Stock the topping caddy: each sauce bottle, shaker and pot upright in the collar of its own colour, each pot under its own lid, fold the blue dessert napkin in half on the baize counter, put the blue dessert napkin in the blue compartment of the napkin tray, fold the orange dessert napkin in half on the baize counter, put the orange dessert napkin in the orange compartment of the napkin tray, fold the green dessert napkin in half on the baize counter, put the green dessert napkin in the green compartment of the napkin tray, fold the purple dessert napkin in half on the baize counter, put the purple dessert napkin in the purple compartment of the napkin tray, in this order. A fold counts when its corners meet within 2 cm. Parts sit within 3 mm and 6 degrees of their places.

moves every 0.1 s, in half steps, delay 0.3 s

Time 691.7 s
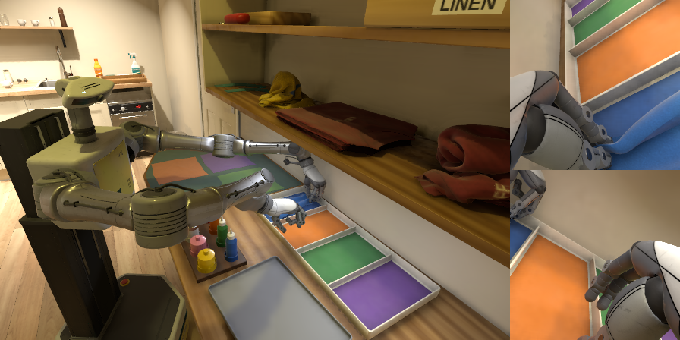C527 R534656446530595509591469527038t514523634i525578635m507578636r489543572e455586363 L565671512500600500437500578000t517461636i526447635m507445636r489456566e465625546

L496490500t502481494r500499497
L494488502t502481494
L494486502t502482494r500499498
L496482500t502482494
L496482498t502482494r500498499
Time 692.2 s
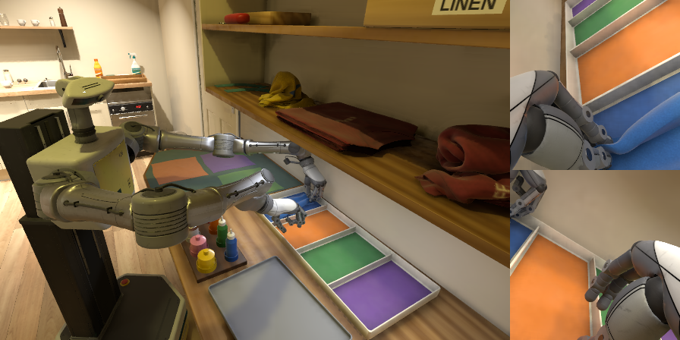C527 R534656446530595509591469527038t514523634i525578635m507578636r489543572e455586363 L565670512500600500437500578000t517461636i526447635m507445636r489455562e465624546

L494484500t502481494
L494486500t502481494
L494490500t502481494
L494492500t502482494
Lt502482494
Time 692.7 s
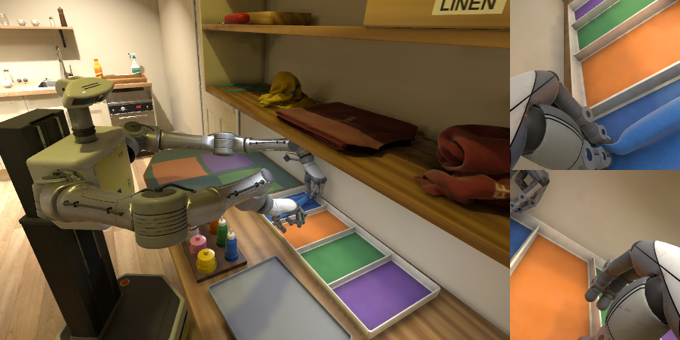C527 R534656446530595509591469527038t514523634i525578635m507578636r489543572e455586363 L565666512500600500437500578000t516461636i526447635m507445636r489453560e465623547

Lt502481494
L496498498t502481494
Lt502481494
R502498500500498500500 Lt502481494
R512500501 Lt502481494
R524500504500496498500 Lt502481494
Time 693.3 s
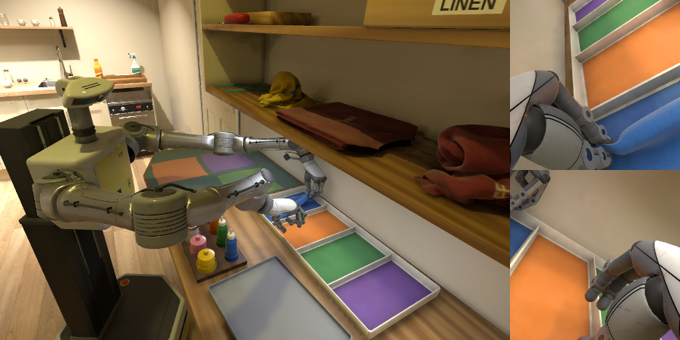C527 R534656446530595509591469527038t514523634i525578635m507578636r489543572e455586363 L565665512500600500437500578000t516461636i526447635m507445636r489453560e465622547

R537502510502494496500 Lt502481494
R545502513502492496500 Lt502481494
R551502513502490496500 Lt502481494
R555500515502490496500 Lt502481494
R557500512502490496500 Lt502481494
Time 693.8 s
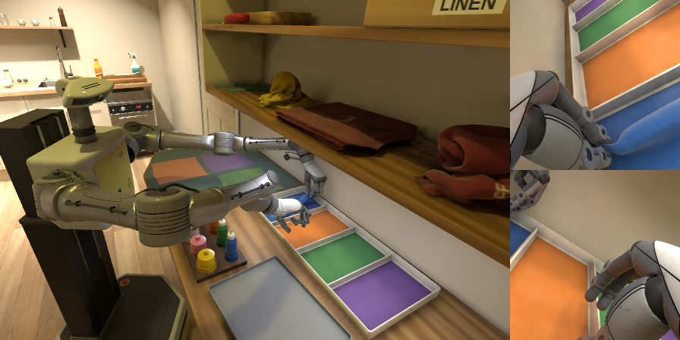C527 R541657448531595510589467531038t514523634i525578635m507578636r489543572e457588367 L565665512500600500437500578000t516461636i526447635m507445636r489453560e465622547

R553500515502492496500 Lt502481494
R547500513502492496500 Lt502481494
R539500510502494496500 Lt502481494
R530498506502496496500 Lt502481494
R518498505 Lt502481494
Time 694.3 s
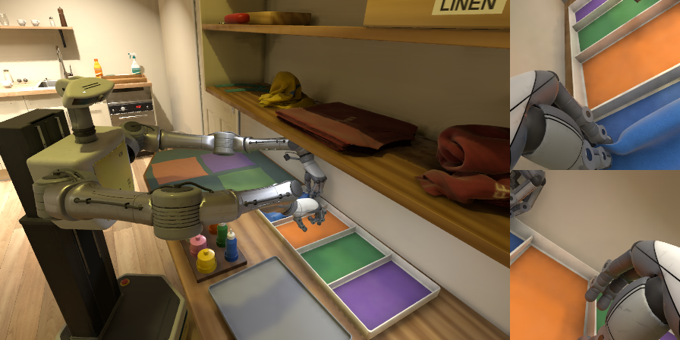C527 R556658452532594513586466538038t514523634i525578635m507578636r489543572e462592376 L565665512500600500437500578000t516461636i526447635m507445636r489453560e465622547

R506498502502498498500 Lt502481494
Lt502481494
Lt502481494
R496496500 Lt502481494
Lt502481494
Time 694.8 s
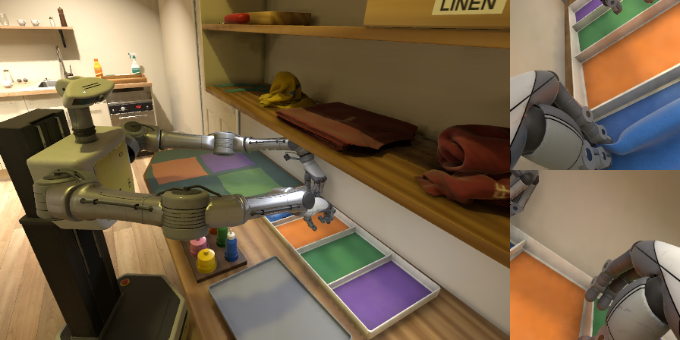C527 R562658453533593515584464541038t514523634i525578635m507578636r489543572e463595378 L565665512500600500437500578000t516461636i526447635m507445636r489453560e465622547

Lt502481494
Lt502481494
Lt502481494
R494498500 Lt502481494
Lt502481494
R494498500 Lt502481494
Lt502481494
Lt502481494
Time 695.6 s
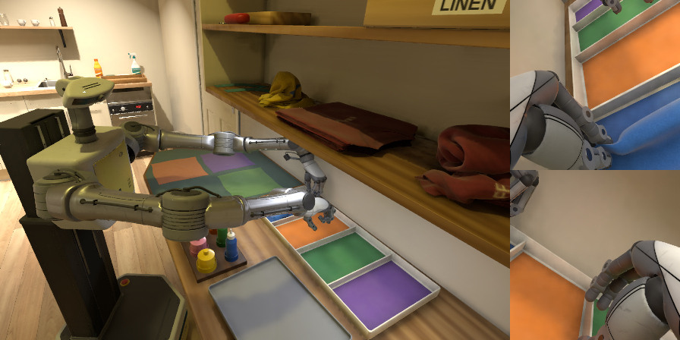C527 R562658453533593516584464540038t514523634i525578635m507578636r489543572e463595378 L565665512500600500437500578000t516461636i526447635m507445636r489453560e465622547

Lt502481494
L494494500t502481494
L492492503t502481494
L490486505t502481494
L490484507t502481494
L490482507t502481494
L490484505t502481494
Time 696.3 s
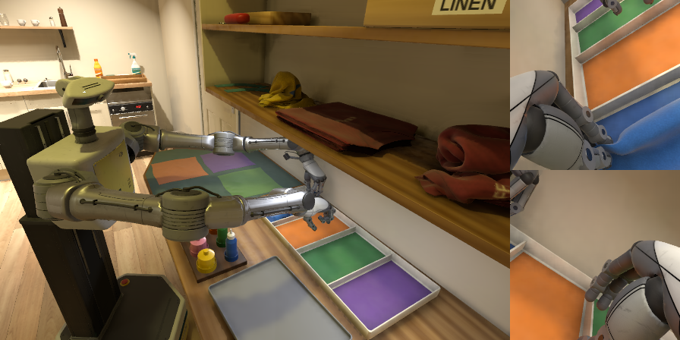C527 R562658453533593516584464540038t514523634i525578635m507578636r489543572e463595378 L564664512500600500437500578000t516461636i526447635m507445636r489453560e465622548

L490486503t502481494
L492490501t502481494
L494494500t502481494
Lt502481494
L496496500t502481494
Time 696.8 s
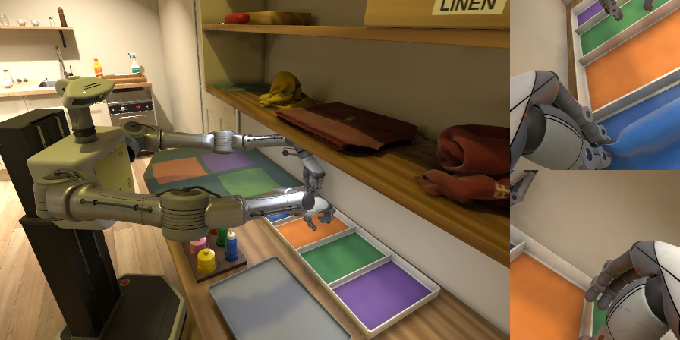C527 R562658453533593516584464540038t514523634i525578635m507578636r489543572e463595378 L563661514500600500437500578000t516461636i526447635m507445636r489453560e464622551

Lt502481494
Lt502481494
L496498498t502481494
L498500496t502481494
L499502492t502481494
L499504490t502481494
L499504490t502481494
L501504490t502481494
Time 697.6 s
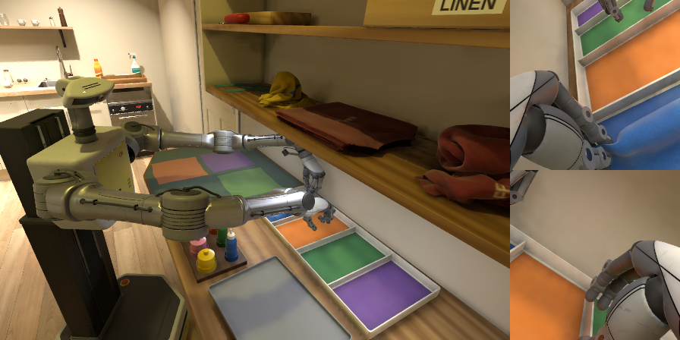C527 R562658453533593516584464540038t514523634i525578635m507578636r489543572e463595378 L563661513500600500437500578000t516461636i526447635m507445636r489453560e464622550

L501504490t502481494
L501504490t502481494
L501504492t502481494
L501504492t502481494
L501504490t502481494
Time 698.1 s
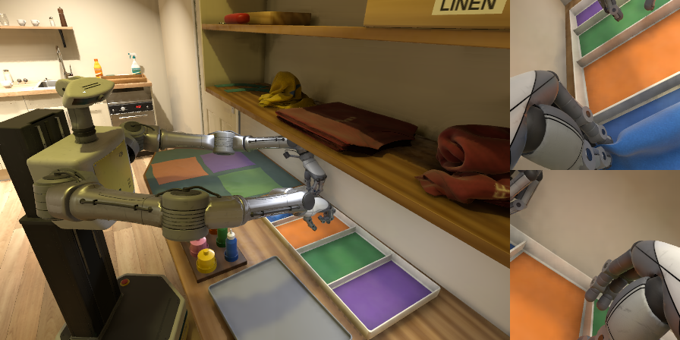C527 R562658453533593516584464540038t514523634i525578635m507578636r489543572e463595378 L564663511500600500437500578000t516461636i526447635m507445636r489453560e465622547

L499504490t502481494
L500506494t502481494
L498506494t502481494
L497506492t502481494
L499508492t502481494
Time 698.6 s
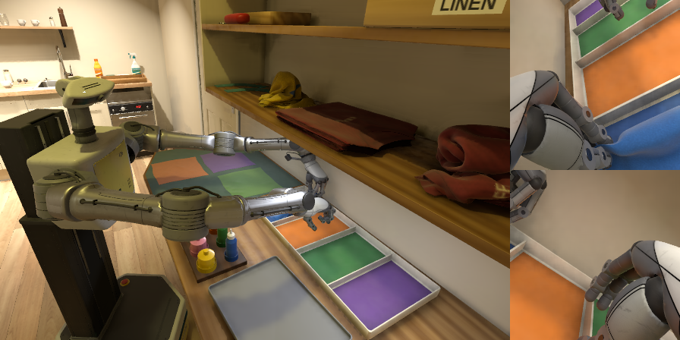C527 R562658453533593516584464540038t514523634i525578635m507578636r489543572e463595378 L566665509500600500437500578000t516461636i526447635m507445636r489453560e466621543

L500508494t502481494
L498508494t502481494
L496508496t502481494
L494508500t502481494
L490506505t502481494
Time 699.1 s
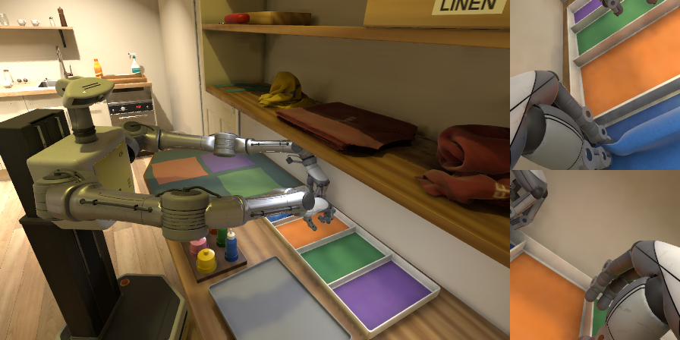C527 R562658453533593516584464540038t514523634i525578635m507578636r489543572e463595378 L567668507500600500437500578000t516461636i526447635m507445636r489453560e467621540

L490506507t502481494
L491506509t502481494
L491506509t502481494
L490502507t502481494
L492500505t502481494
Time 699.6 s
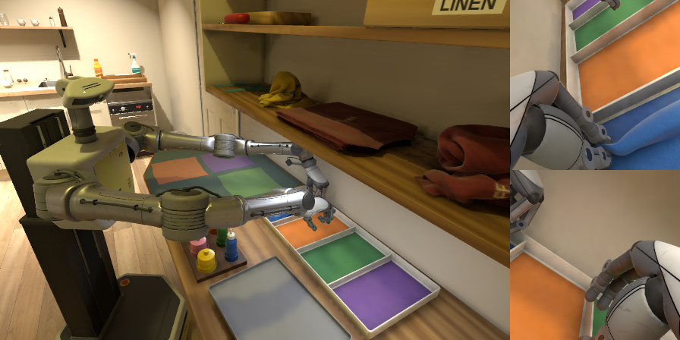C527 R562658453533593516584464540038t514523634i525578635m507578636r489543572e463595378 L567670508500600500437500578000t516461636i526447635m507445636r489453560e466623541

Lt502481494
Lt502481494
Lt502481494
Lt502481494
Lt502481494
Lt502481494
L492498501t502481494
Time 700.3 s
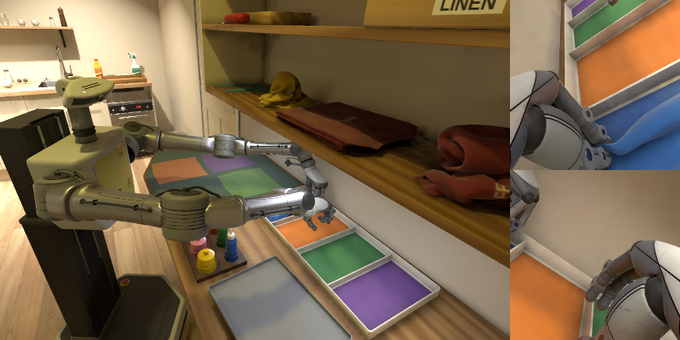C527 R562658453533593516584464540038t514523634i525578635m507578636r489543572e463595378 L566671509500600500437500578000t516461636i526447635m507445636r489453560e466624542

Lt502481494
Lt502481494
Lt502481494
Lt502481494
Lt502482494
Lt501488496i499502499m500502498r500501502
Lt500501498i499494500m500490499r500501505
Lt498511499i501481501m500483500r500504508
Lt498513499i500481501m499482500r500502506
Li500484500r500501506
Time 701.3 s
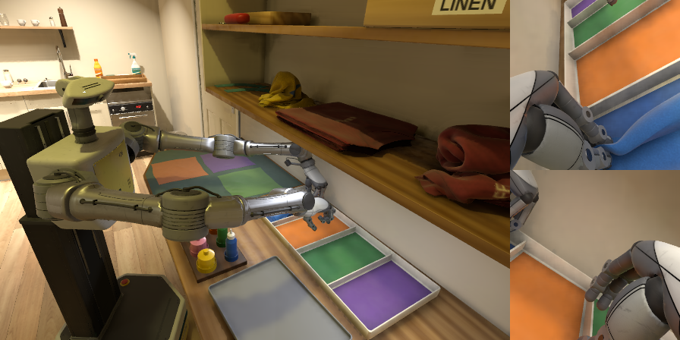C527 R562658453533593516584464540038t514523634i525578635m507578636r489543572e463595378 L566671509500600500437500578000t517461635i526446636m507443635r489454562e466624543

Li499493499r500500504
Lt500501500m500499500
hold
hold
hold
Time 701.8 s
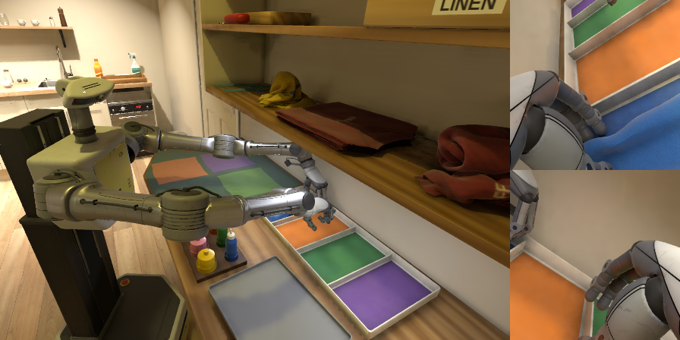C527 R562658453533593516584464540038t514523634i525578635m507578636r489543572e463595378 L566671509500600500437500578032t515473634i525425635m506425635r489456571e466624543

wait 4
L494496498
L494494498
L494492498
L496488498
L496484498
L494482498
L494482500
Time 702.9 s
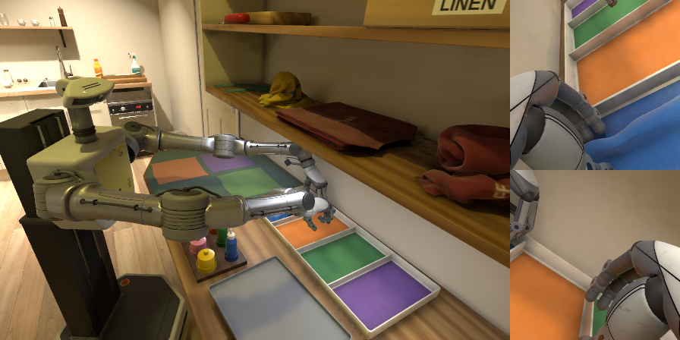C527 R562658453533593516584464540038t514523634i525578635m507578636r489543572e463595378 L566670509500600500437500578032t515473634i525425635m506425635r489456572e466624543

L494484500
L496488500
hold
hold
hold
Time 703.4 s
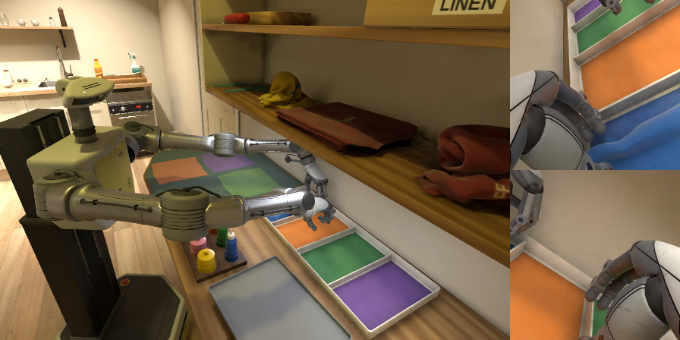C527 R562658453533593516584464540038t514523634i525578635m507578636r489543572e463595378 L566666509500600500437500578032t515473634i525425635m506425635r489456572e466622543

hold
L492500499
L490500497
L488502497502500500500
L486502497
L486502497502500502500e500498502
Re503504508 L486504497e502496498
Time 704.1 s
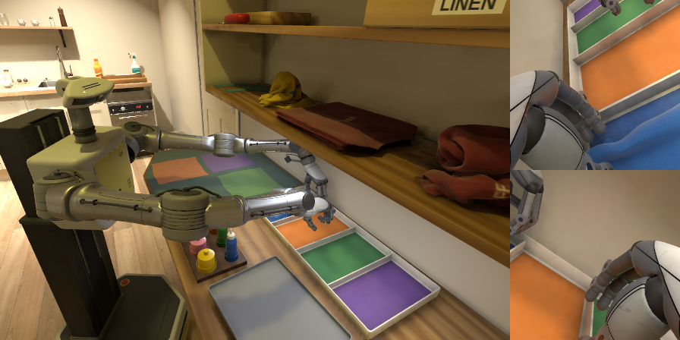C527 R562658453533593516584464541038t514523634i525578635m507578636r489543572e463595378 L565667509500600500437500578032t515473634i525425635m506425635r489456572e465623544

L488502495
L490504495
L492508497
L496508498500500502500
L496510498
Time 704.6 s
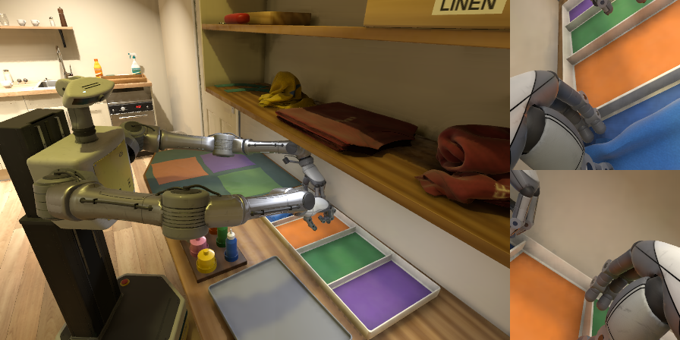C527 R562658453533593516584463540038t514523634i525578635m507578636r489543572e463594378 L563668508499600501437498578032t515473634i525425635m506425635r489456572e464625547

L494508498
L492504503
L494500504
L494500504
hold
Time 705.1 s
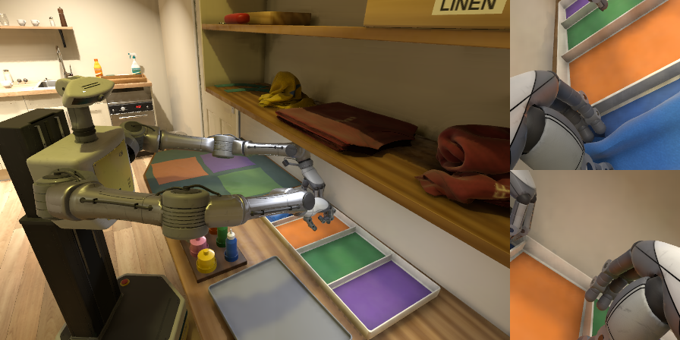C527 R562658453533593516584464540038t514523634i525578635m507578636r489543572e463594378 L562671507498600501438498578032t515473634i525425635m506425635r489456572e464626547

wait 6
L496498500
L496502500
L496504500
L496504500
L496504500
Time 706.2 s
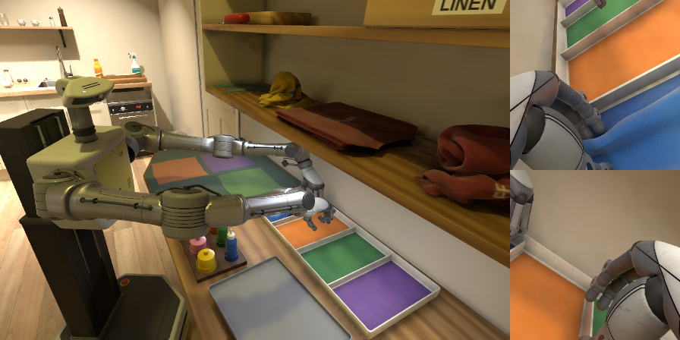C527 R562658453533593516584464540038t514523634i525578635m507578636r489543572e463594378 L562671508498600501438498578032t515473634i525425635m506425635r489456572e464626548

hold
R496500500 L496504500
hold
hold
L496506500m501499501
hold
Li501500501
Lm500498501
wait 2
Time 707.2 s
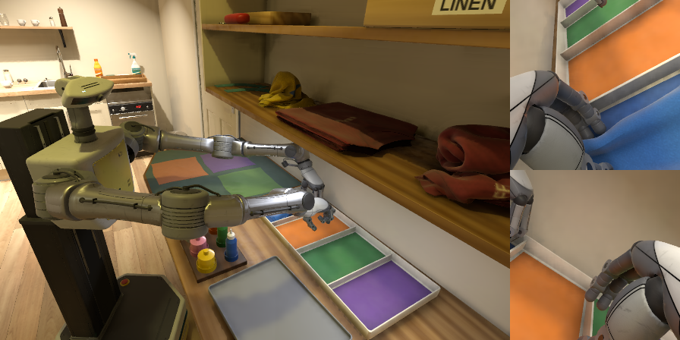C527 R562658453533593516584464540038t514523634i525578635m507578636r489543572e463595378 L562672508499600501437498578031t515473634i526426636m507426635r489456572e464627547

Li500499500
L494506502500502502500m500498501
L494506502494502502500
L496504504488500505500i500499500
L496504504486500505500m500498501
L496506502490500505500
L496506502494500502500
L496504500
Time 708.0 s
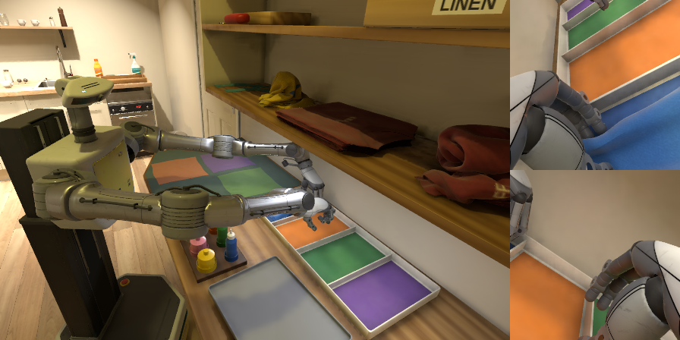C527 R562658453533593516584464540038t514523634i525578635m507578636r489543572e463595378 L562672508497600495438502578031t515473634i526425636m507425636r489456572e464626546

L496504500i500501500m500499500
hold
Lt500501500
L496502500m500501500
hold
Lt500501501
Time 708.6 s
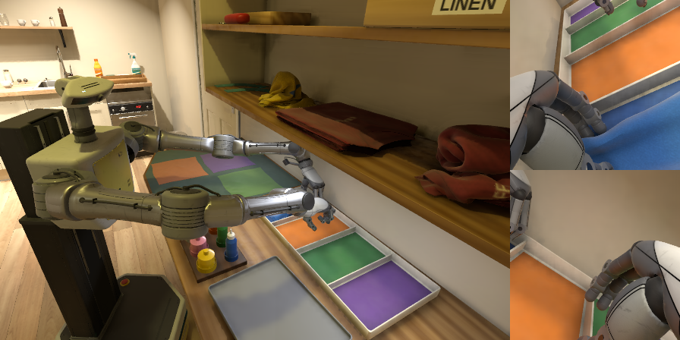C527 R562658453533593516584464540038t514523634i525578635m507578636r489543572e463595378 L562672508495600492438503578032t515473634i526426636m507425636r489456572e465625546

hold
hold
L496504500500500500500
L496504500502500502500
L496504500502500504500
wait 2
Lt500501500m500500499
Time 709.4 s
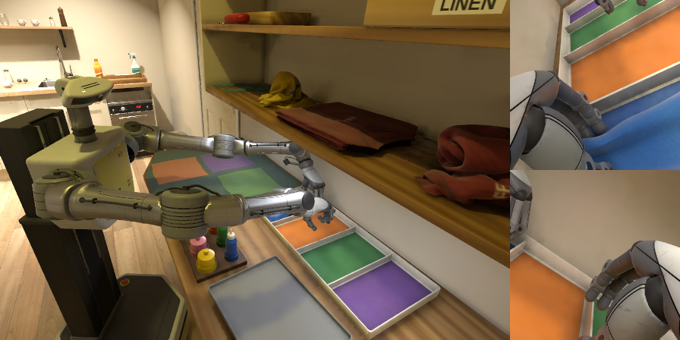C527 R562658453533593516584464540038t514523634i525578635m507578636r489543572e463595378 L562671508494600493438502578031t515473634i526426636m507425636r489456572e465624544

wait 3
Lt500503500i500499500m500499501
L494502502500500500500t499507500i500495500m500495501
L492502505t498511500i500492500m500492501
L490502507t498512500m500492500
L491504509t499510499m500493500
Lm500494500
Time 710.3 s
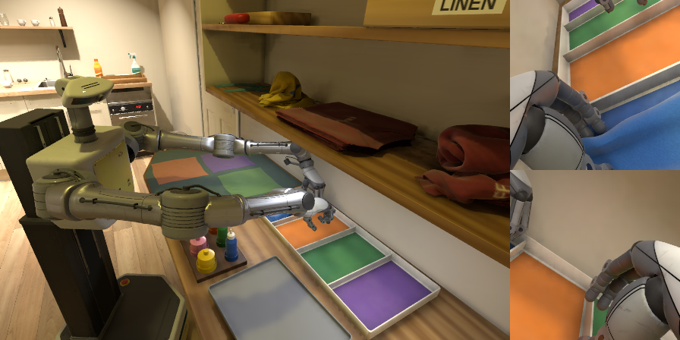C527 R562658453533593516584464540038t514523634i525578635m507578636r489543572e463595378 L562672509493600493438501578039t514477634i526421636m507422635r489456572e465624544

L492502505
L494502502t500501501i500501500
Lt500493500i500503499m500501500r500500499
Lt501488500i499505499m500504500r500500497
Lt501486499i499506499m500506499
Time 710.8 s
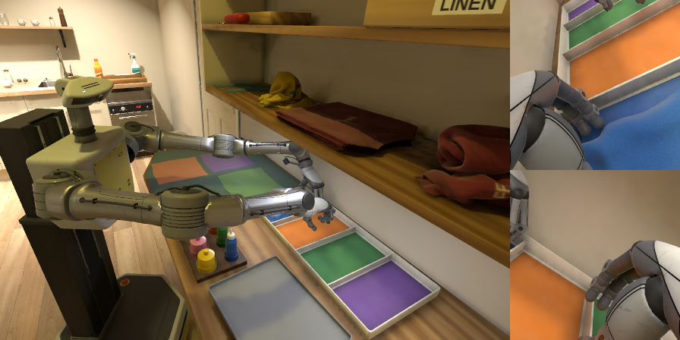C527 R562658453533593516584464540038t514523634i525578635m507578636r489543572e463595378 L562672510493600493438501578052t513486633i526418636m507416634r489456572e465625546

Lt501489499r500500497
Lt500495500m500503500r500500497
Lt499499500r500500497
Lt499501501m500501501r500500497
Lt499502501r500499498
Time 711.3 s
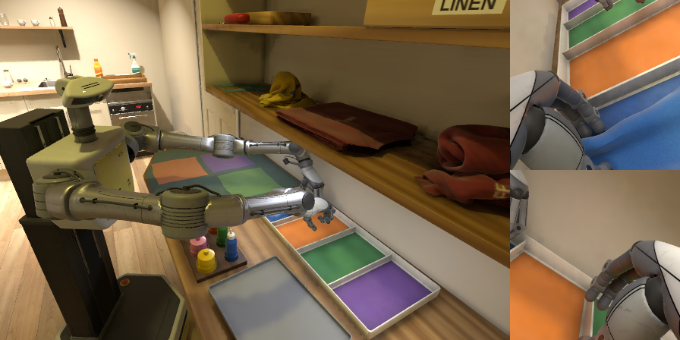C527 R562658453533593516584464540038t514523634i525578635m507578636r489543572e463595378 L562672510493600493438501578033t515472633i525424634m507421634r489456567e465625545

Lt499503501i501500501r500499500
L494504500504500500500i501501501r500500502
L496504498508500499500
L496502498t500502500m500501501r500500503
L494502500502500502500r500500502
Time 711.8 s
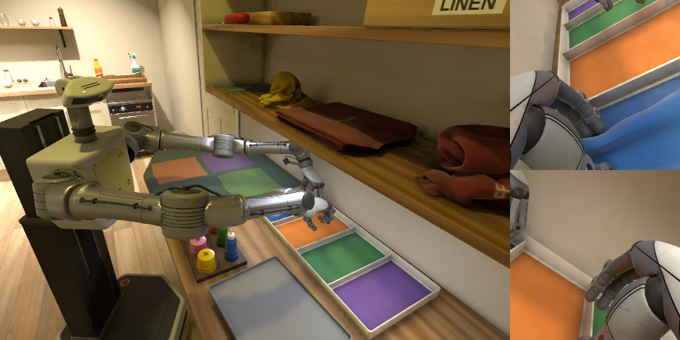C527 R562658453533593516584464540038t514523634i525578635m507578636r489543572e463595378 L562672510493600494438500578033t515473634i526425635m507423634r489456565e465625545

L494502502r500500502
hold
Lt499503501i500495500m500497501r500501503
Lt499506501i500492500m500493501
Lt499505500m500491501
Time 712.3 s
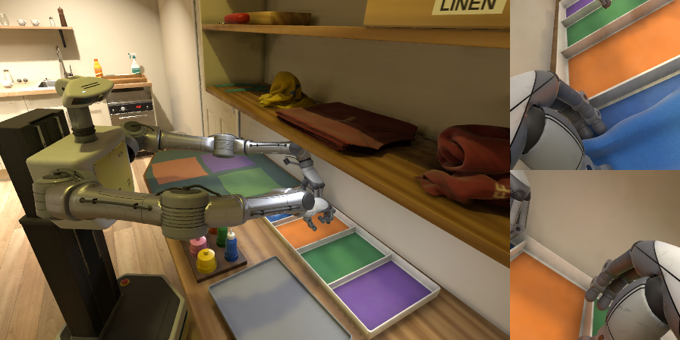C527 R562658453533593516584464540038t514523634i525578635m507578636r489543572e463595378 L562672510493600497438498578034t514475634i526426635m507423635r489456569e465624544

Lm499491501
Lm499492501
Lt500501500m500493501
Lm500494502
hold
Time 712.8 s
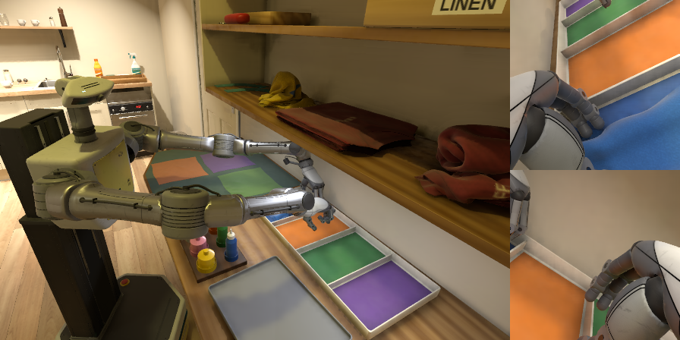C527 R562658453533593516584464541038t514523634i525578635m507578636r489543572e463595378 L562672510493600497438498578046t513481634i526418635m506418634r489457571e465624544

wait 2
Lt500501500i500499500m500494502
L494502500t499504500i500495500m500490502
L492502503500500500500t499507500i500493500m501487502
L490502505m501487501
L488502507m501489501
L490502505t500501500m500492501
L492502503m500495501
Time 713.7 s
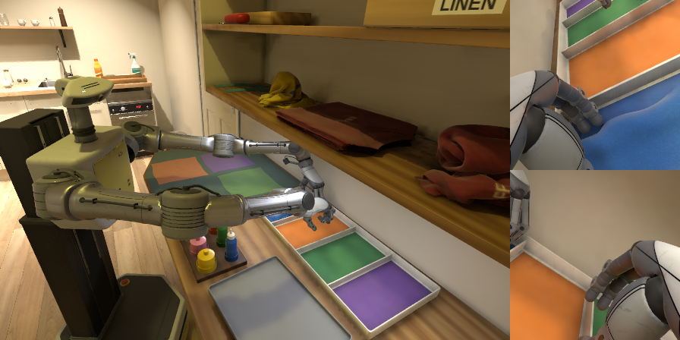C527 R562658453533593516584464541038t514523634i525578635m507578636r489543572e463595378 L561671511493600496438499578060t512487634i526411635m507409635r489457571e465625546

Lm500498501
Lt500497500i500501500m500498500
Lt500493500i499503500m500503500r500499499
Lt501488499i499506500m500506499r500500497
L494500500t501489499i499506500m500507500r500500497
L494500500t500494499r500500497
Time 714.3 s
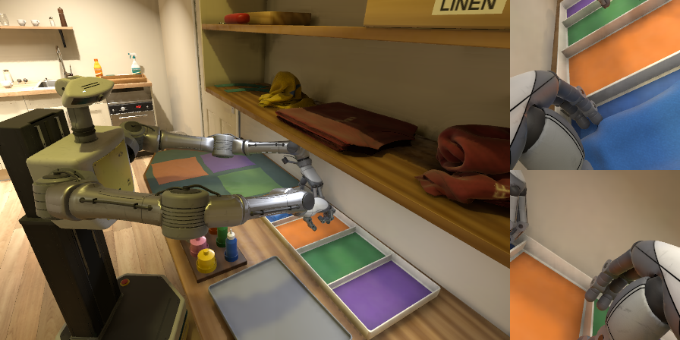C527 R562658453533593516584464540038t514523634i525578635m507578636r489543572e463595378 L561671511493600496438499578062t512487634i526411635m507405635r489457571e464626548

Lt500498500i500503500m500504500r500500497
Lt499507501i501498500m500505500r500500499
Lt498511501i501494500m500501501r500500504
Lt498511501i501493500m500498501
Lt499507500i500495500
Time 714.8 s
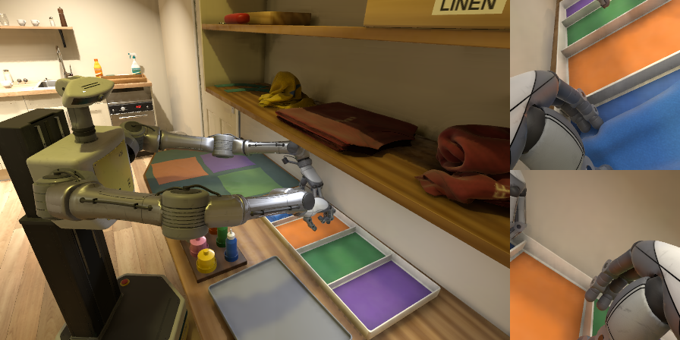C527 R562658453533593516584464540038t514523634i525578635m507578636r489543572e463594378 L561671511493600496438499578045t514476633i525418635m507412635r489457567e464626548

Lm499496501
hold
L496496500m499496501
L496490500m500496500
L496484500m500496500
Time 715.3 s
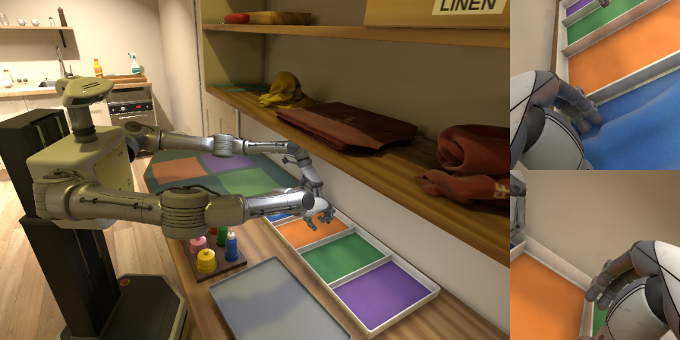C527 R562658453533593516584464540038t514523634i525578635m507578636r489543572e463594378 L560671511493600496438499578060t512488634i526411636m507412635r489457571e464626548

L494476498m500500499
L494474502502500498500
L497474508502500496500m500502500
L499476512502500496500
L497476512502500496500
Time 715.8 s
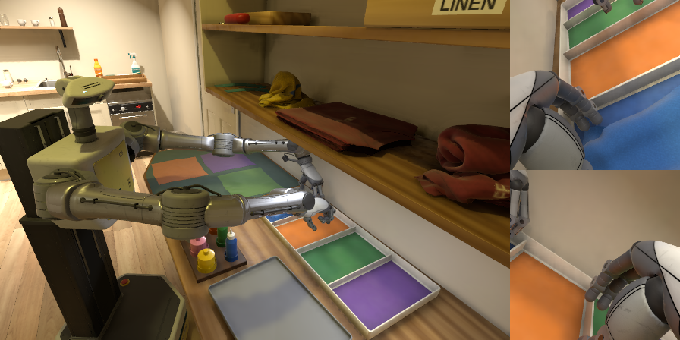C527 R562658453533593516584464540038t514523634i525578635m507578636r489543572e463594378 L560668512493600497438498578062t512488634i526411635m506409635r489457571e464624549

L497476512502500494500
L497476512502498494500
L499480512502500496500
L499484510502500498500
L498486506502500498500
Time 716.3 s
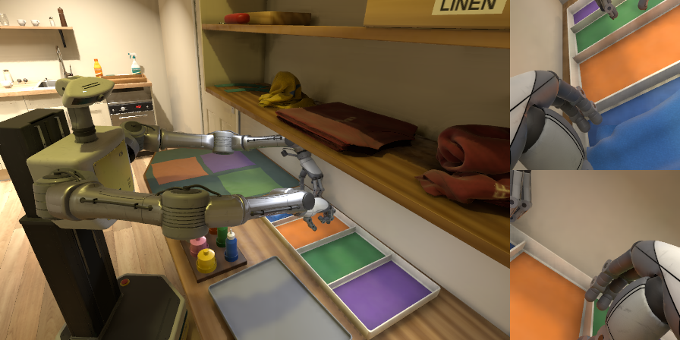C527 R562658453533593516584464540038t514523634i525578635m507578636r489543572e463594378 L561662515498600499437500578061t512488634i526411635m506410635r489457571e463623553

L498490504
hold
L496496500
hold
hold
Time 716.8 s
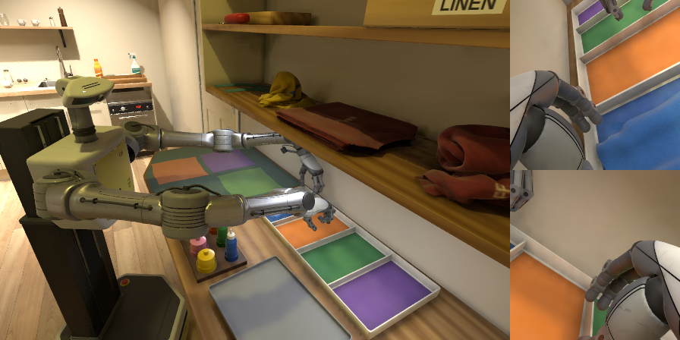C527 R562658453533593516584464540038t514523634i525578635m507578636r489543572e463594378 L561659517499600500437500578061t512488634i526411635m506410635r489457571e463622554

hold
Lt501491501i501490499m501497501r500500501
Lt506464499i502472495m500483501r500503514
Lt511436489i502452483m500457497r497477549
Lt516422469i502452476m498441484r493423554
Lt513440467i501468480m498446475r492390519
Lt507468476
Li500493493
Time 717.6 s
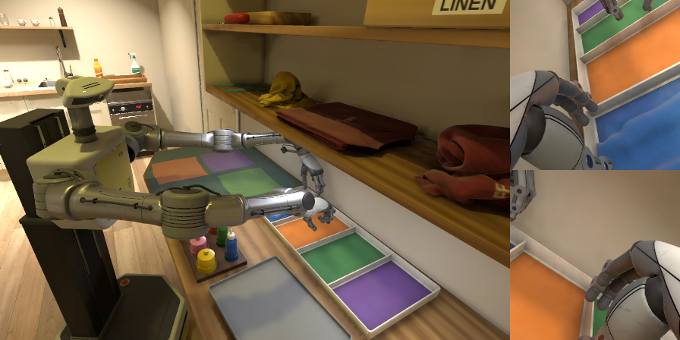C527 R562658453533593516584464540038t514523634i525578635m507578636r489543572e463594378 L561659517499600500437500578050t520442631i528372626m507379636r488450607e463622554

Lt500501500i497506506m500504503r500494494
Lt498512502i491536524m499545523r501522513
Lt495529497i489573530m500595509r504575515
Lt493548485i494584517m502603468r507601478
Li499561503m503567446r507578448
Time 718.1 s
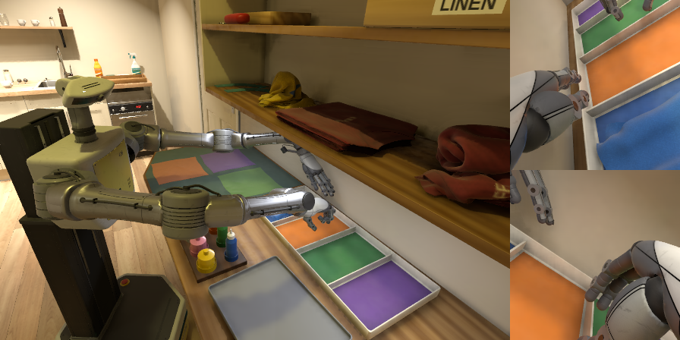C527 R562658453533593516584464540038t514523634i525578635m507578636r489543572e463594378 L561659517499600500437500578035t530398603i527352613m505341617r481350612e463622554

Lt498523484i502536496
Lt499507494i501514497
Lt500503499i500507498m500500496r500501493
L496498500500500498500t500502499r500500495
L500500498502500494500
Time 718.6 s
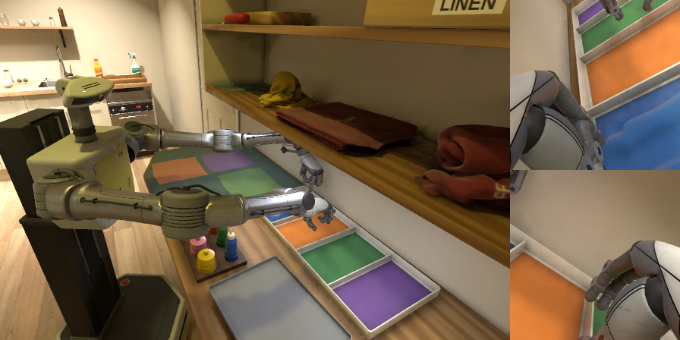C527 R562658453533593516584464540038t514523634i525578635m507578636r489543572e463594378 L561659517499600500437500578000t523449591i518444636m507453583r489457577e463622554

L502502496503500492500t500501498
L508506494505500486500
L511508491507502482500t500500498
L513510491509502477500t500500498
L515510489509502477500
